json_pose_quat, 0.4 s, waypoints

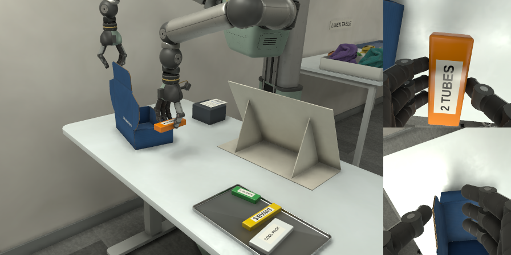R 623 -201 1016, 0 0 -100, -99 -13 0, 34, tips 0 -27 145, 23 25 146, 0 25 147, -23 25 147. L 486 233 892, 0 0 -100, -39 92 0, 37, tips 0 28 145, 23 -27 146, 0 -27 147, -23 -27 147. Base. Camera 822 1363 1361, -32 -87 -38, -94 34 2
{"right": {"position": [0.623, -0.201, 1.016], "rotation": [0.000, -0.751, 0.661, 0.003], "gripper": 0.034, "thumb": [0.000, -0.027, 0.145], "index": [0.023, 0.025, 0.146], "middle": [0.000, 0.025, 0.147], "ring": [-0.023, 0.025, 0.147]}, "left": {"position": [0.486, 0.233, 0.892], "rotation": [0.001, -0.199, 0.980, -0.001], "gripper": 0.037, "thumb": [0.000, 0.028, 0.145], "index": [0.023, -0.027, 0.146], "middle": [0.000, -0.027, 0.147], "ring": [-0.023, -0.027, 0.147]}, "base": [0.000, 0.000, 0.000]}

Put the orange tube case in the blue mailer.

{"right": {"position": [0.623, -0.202, 1.016], "thumb": [0.000, -0.027, 0.144], "index": [0.023, 0.024, 0.146], "middle": [0.000, 0.025, 0.146]}, "left": {"position": [0.518, 0.074, 0.890], "rotation": [0.001, -0.071, 0.997, -0.001], "gripper": 0.023, "thumb": [0.000, 0.013, 0.140], "index": [0.023, -0.019, 0.145], "middle": [0.000, -0.019, 0.145], "ring": [-0.023, -0.019, 0.145]}}
